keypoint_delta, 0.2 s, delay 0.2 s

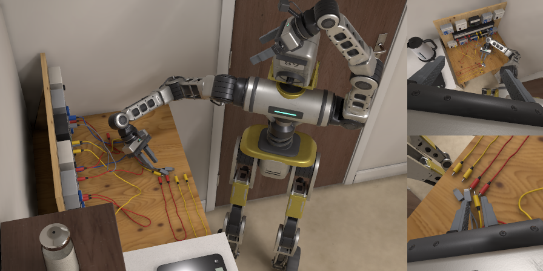R -124 1586 1400, 60 75 -30, -46 1 -89, 24. L 196 911 1232, -73 67 14, 29 12 95, 110. Base. Camera 1646, 3 71 70, 100 -5 0

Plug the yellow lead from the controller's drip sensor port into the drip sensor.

R501508495497504510501504508 L500500500 B500500500
